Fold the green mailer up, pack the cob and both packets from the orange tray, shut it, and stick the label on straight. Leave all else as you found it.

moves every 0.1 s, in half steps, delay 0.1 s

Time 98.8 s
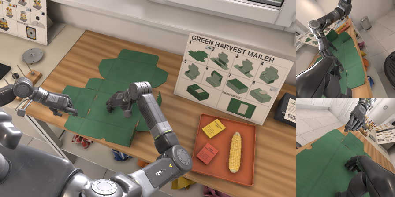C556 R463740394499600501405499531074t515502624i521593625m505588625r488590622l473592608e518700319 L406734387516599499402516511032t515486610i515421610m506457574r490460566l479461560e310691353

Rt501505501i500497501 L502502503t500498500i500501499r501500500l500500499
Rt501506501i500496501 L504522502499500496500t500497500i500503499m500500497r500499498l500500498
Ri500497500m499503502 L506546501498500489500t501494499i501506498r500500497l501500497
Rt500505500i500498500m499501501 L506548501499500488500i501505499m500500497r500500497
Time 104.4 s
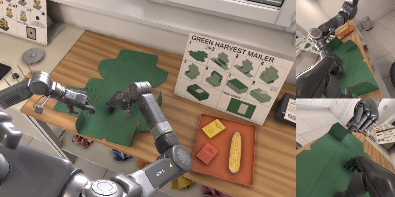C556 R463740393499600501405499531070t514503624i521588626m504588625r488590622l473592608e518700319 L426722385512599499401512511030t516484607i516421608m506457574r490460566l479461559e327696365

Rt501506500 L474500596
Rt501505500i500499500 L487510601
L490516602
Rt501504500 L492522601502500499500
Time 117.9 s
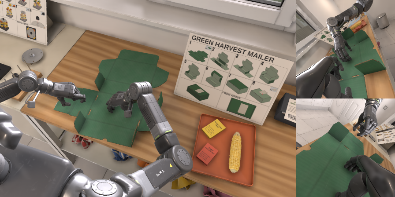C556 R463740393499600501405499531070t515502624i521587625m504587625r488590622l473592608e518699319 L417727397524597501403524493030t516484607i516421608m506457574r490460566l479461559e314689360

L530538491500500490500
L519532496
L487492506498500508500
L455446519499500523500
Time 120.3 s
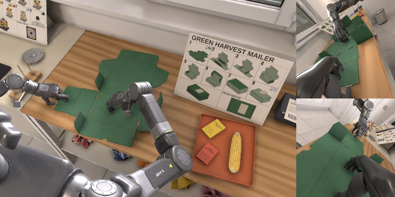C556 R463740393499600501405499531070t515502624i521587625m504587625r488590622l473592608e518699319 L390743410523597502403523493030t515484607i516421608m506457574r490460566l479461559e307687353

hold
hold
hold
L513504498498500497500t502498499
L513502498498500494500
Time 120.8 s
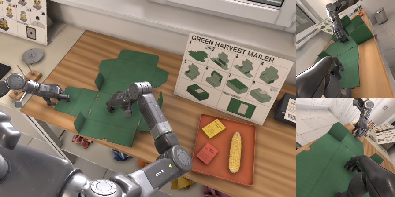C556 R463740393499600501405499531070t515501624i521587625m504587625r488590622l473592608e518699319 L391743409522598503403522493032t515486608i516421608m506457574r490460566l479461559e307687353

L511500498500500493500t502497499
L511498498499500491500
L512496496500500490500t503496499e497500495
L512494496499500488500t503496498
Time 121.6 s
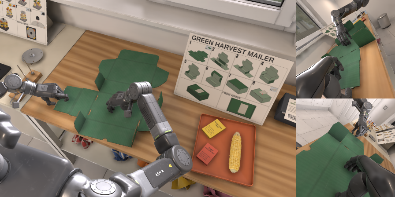C556 R463740393499600501405499531070t515501624i521587625m504587625r488590622l473592608e518700319 L391741409533594503406533494032t515486608i516421608m506457574r490460566l479461559e306688351

L514488495500500483500t503495497
L514488495500500483500t502495497
L514488495500500486500
L509488499500498490500t500500499
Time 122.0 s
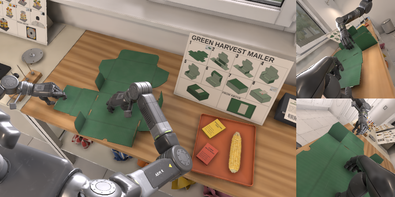C556 R463740393499600501405499531070t515501624i521587625m504587625r488590622l473592608e518700319 L391739409544590503410544494028t517482606i516421608m506457574r490460566l479461559e306690348

L503486501502498492500t499503501
L503488501500500493500t499504502
L503492501499500496500t499503501
hold
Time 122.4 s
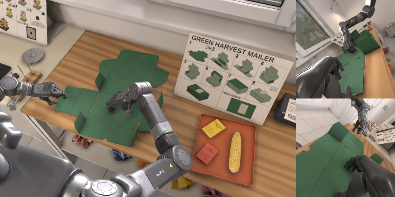C556 R463740393499600501405499531070t515502624i521587625m504588625r488590622l473592608e518699319 L393736408549587504413549494029t517483607i516421608m506457574r490460566l479461559e306691346

hold
hold
L488506504497506514500
L477512506497510527500
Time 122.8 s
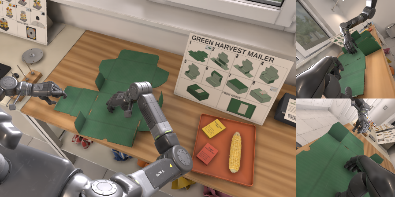C556 R463740393499600501405499531070t515502624i521587625m504587625r488590622l473592608e518699319 L393736408549587504413550494030t516484607i516421608m506457574r490460566l479461559e306691346

L481520508499508530500
L493530505498502526500
L504530502500500517500
L507522500500500510500
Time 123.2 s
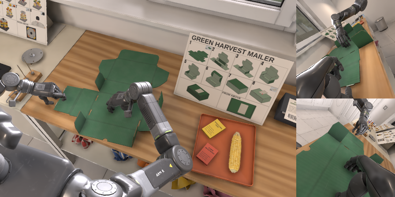C556 R463740393499600501405499531070t515502624i521587625m504587625r488590622l473592608e518699319 L389740409533594501406533497030t516484607i516421608m506457574r490460566l479461559e306688351

L512510499
L515506497
L518506498
L517506496t500501500
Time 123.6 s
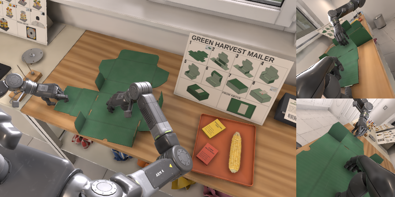C556 R463740393499600501405499531070t515502624i521587625m504587625r488590622l473592608e518699319 L391742409529596501404529497030t516484607i516421608m506457574r490460566l479461559e307688352

L515506497
L513504498
L512502496499500496500t501499500
L511500498498500494500
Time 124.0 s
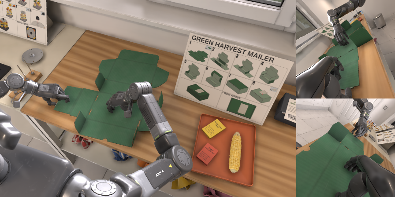C556 R463740393499600501405499531070t515501624i521587625m504587625r488590622l473592608e518700319 L392742409528596502404528497032t515486607i516421608m506457574r490460566l479461559e308689352

L511498498499500491500
L511494498500500490500t502498499
L509490496499500488500t502497499
L509488496498502487500e497502495
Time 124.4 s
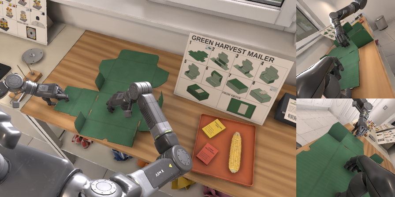C556 R463740393499600501405499531070t515501624i521587625m504587625r488590622l473592608e518700319 L392742409532595502405532497033t515487608i516421608m506457574r490460566l479461559e307689351

L509490496500500486500t502496499
L509492496500500486500
L509490496500500486500
L511490498500500486500t503496498
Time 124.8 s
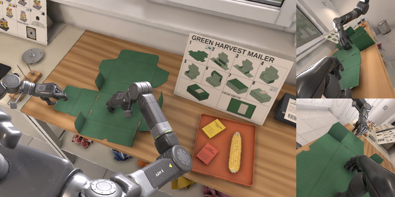C556 R463740393499600501405499531070t515501624i521587625m504587625r488590622l473592608e518700319 L392739408541591502409541498032t515486608i516421608m506457574r490460566l479461559e306690350

L511490498499500488500t503496498
L512488496499500491500t503496499
L515488497499500491500
L517488496499500491500t502497499
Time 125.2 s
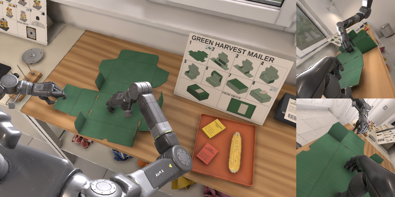C556 R463740393499600501405499531070t515501624i521587625m504587625r488590622l473592608e518700319 L392737409546589502411546498030t516484607i516421608m506457574r490460566l479461559e306691348

hold
L514498495
Lt502498499
hold
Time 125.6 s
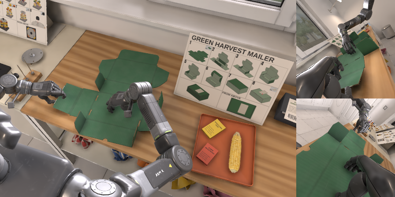C556 R463740393499600501405499531070t515501624i521587625m504587625r488590622l473592608e518700319 L392735409549587502413549498029t516483607i516421608m506457574r490460566l479461559e306691348

hold
L517498496
L518494495t502499500
L518490495
L518490495
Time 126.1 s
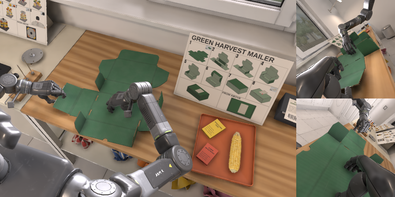C556 R463740393499600501405499531070t515501624i521587625m504587625r488590622l473592608e518700319 L393734408549587502413549498030t516484607i516421608m506457574r490460566l479461559e306690348

L520488494
L523486494
L526486492
L529486492
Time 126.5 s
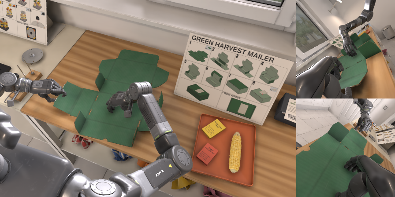C556 R463740393499600501405499531070t515501624i521587625m504587625r488590622l473592608e518700319 L394731408549587502413549498030t516484607i516421608m506457574r490460566l479461559e305689348

L532486493
L533488492498500501500t503499500
L536490492499500506500
L531486496498500511500
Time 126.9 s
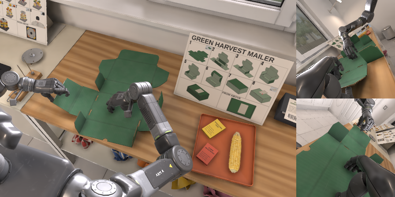C556 R463740393499600501405499531070t515502624i521587625m504587625r488590622l473592608e518700319 L399728406548588501412548498029t517483607i516421608m506457574r490460566l479461559e306689350

L534486496500500517500t499500500
L537486494500500522500
L543488492499500523500t499500500e517482539
L545492491499500523500
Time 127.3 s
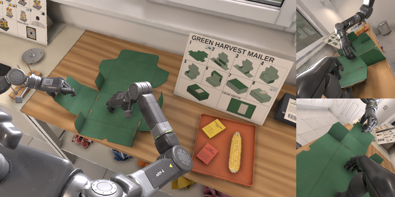C556 R463740393499600501405499531070t515502624i521587625m504587625r488590622l473592608e518700319 L406725405536593501407536498030t517484607i516421608m506457574r490460566l479461559e308686355

L548498491498500518500t499501499
L548504491499500513500
L551512489
L556520486
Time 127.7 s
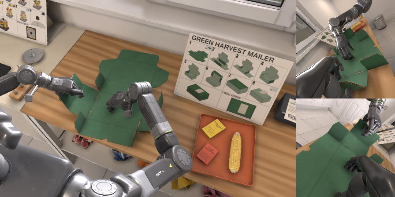C556 R463740393499600501405499531070t515502624i521587625m504587625r488590622l473592608e518700319 L414725403524597501403524498033t516487608i516421608m506457574r490460566l479460559e314685362

L559534484498498494500t501495498l500501501
L557544485496498488500t502493498
L551550486497498485500t502491497
L539540493498498487500t502489497l500502501
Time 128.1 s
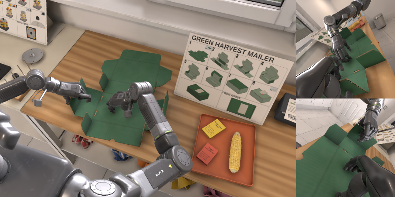C556 R464740393499600501405499531066t514502624i520578625m504587625r488590622l473592608e518700319 L422731400525597502403525499038t514492609i516421608m506457574r490459566l479460560e319690364

L502498503498498501500t502488496r499501500
L467450516496496515500t502487495l499502500
L453428520496496522500t501489495
L454428517498498521500t500494496
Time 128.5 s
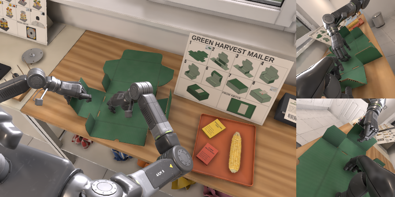C556 R464740393499600501405499531065t514502624i520578625m504588625r488590622l473592608e518700319 L419727401518598501402518498027t517481606i516421608m506457574r490460566l479462560e320689365

L470454509497500514500t500498498l500499500
L488482504t500503501
Lt499505502r501500500
Lt499505502
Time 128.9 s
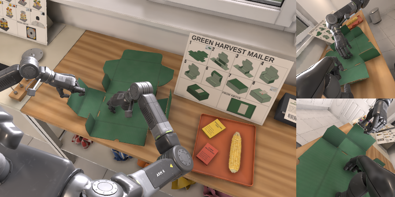C556 R464740394499600501405499531065t514502624i520578625m504588625r488590622l473592608e518700319 L414720403510599501401510498025t517479605i516421608m506457574r490460566l478461560e318683368

Lt499504502l501500500
hold
L498500501
hold
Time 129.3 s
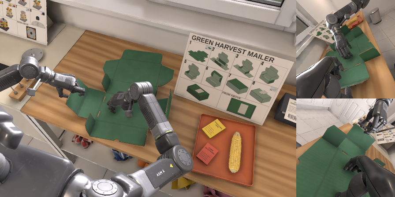C556 R464740394499600501405499531065t514502624i520578625m504588625r488590622l473592608e518700319 L414720403510599500401510498030t516484607i516421608m506457574r490460566l479461560e318683368

L498500501
hold
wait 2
L498500501 B500499500
R494526495 L495500503 B500498501
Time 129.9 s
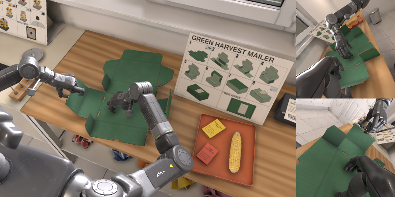C556 R464740394499600501405499531065t514502624i520578625m504588625r488590622l473592608e518700319 L414720403510599500401510498030t515484607i516421608m506457574r490460566l479461560e317683368

R491526494497502499500 L495500503 B500496502
R489526495 L493500505 B500494503
R487526495 L493500505500502500500 B501492504
R485526496499502498500 L490498507 B501490505
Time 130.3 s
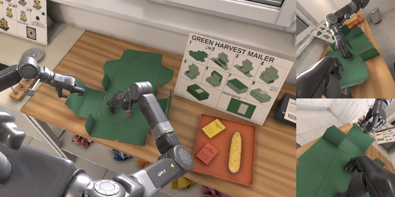C556 R464740393499600501405499532066t514502624i520578625m504587625r488590622l473592608e519700319 L413720403510599500401510497030t516484607i516421608m506457574r490460566l479461560e318683366

R483526497 L488498508500502500500 B501489505
R483526497497502499500 L488500508500502500500 B501488505
R481526496496502498500 L486500507500504500500 B501487506
R479526497 L484500508 B501486507
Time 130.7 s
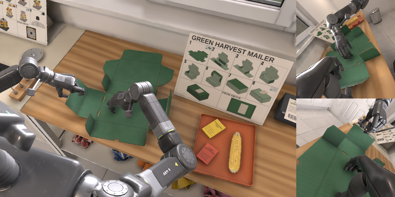C556 R464740394499600501405499532066t514502624i521579625m504588625r488590622l473592608e522700320 L413719403511599501401511497030t516484607i516421608m506457574r490460566l479461560e320682363

R479526497499502498500 L482500509500502500500 B501485508
R479524497499504498500 L482500509500502500500 B501484508
R477524498 L482500509500504500500 B501483508
R477526498497504499500e488504503 L483500511 B501483507
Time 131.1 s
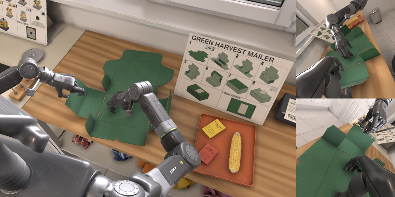C556 R464740394499600501405499532066t514502624i521578625m504587625r488590622l473592608e525701322 L413720403511599501401511497030t516484607i516421608m506457574r491460566l479461560e323681359

R477526498 L481500512498504501500 B501483508
R477526498499504498500 L480500510 B501483508
R479526496 L482500509500502500500 B501484508
R479526496 L482500509500502500500 B501484507
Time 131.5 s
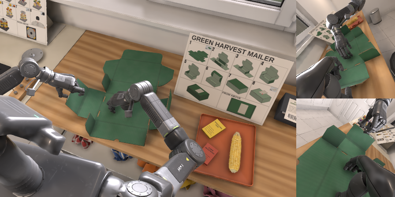C556 R464740394499600501405499532066t514503624i521579625m504588625r488590622l473592608e529701324 L414720403510599500401510497030t516484607i516421608m506457574r490460566l479461560e327680354

R479526496497502499500 L483500510500504500500 B501485507
R481526495497504499500 L483500510 B501486507
R482526497 L484500509500502500500 B501487507
R482526497499502498500 L485500506500502500500 B501487506
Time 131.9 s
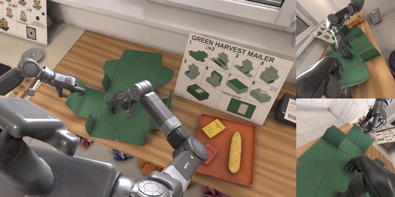C556 R464740393499600501405499532066t514503624i520579625m504588625r488590622l473592608e532701326 L414720403511599500401511497030t516484607i516421608m506457574r490460566l479461560e331679350

R484526495 L488500507500502500500 B501489505
R488526495497502499500 L490500506500502500500 B501491504
R489526497 L489500506 B500492504
R491526496 L491500505498502501500 B500493503
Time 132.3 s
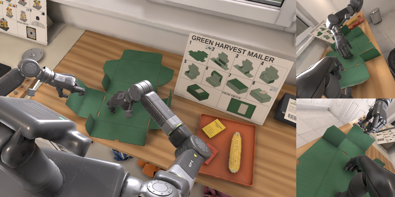C556 R464740394499600501405499531066t514502624i521579625m504588625r488590622l473592608e534701328 L414720403511599501401511497030t516484607i516421608m506457574r491460566l479461560e334679347

R494526494499502498500 B500495502
R496526493 L499500503 B500497502
hold
hold
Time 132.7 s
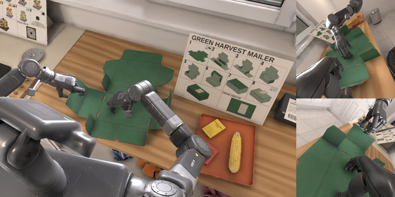C556 R464740393499600501405499532066t514503624i521579625m504588625r488590622l473592608e535702328 L414720403510599500401510497030t516484607i516421608m506457574r491460566l479461560e336679346

hold
R500500500500500500500 Lt500501501i499499502
Lt502505508i499494510
Lt499511514i498482515
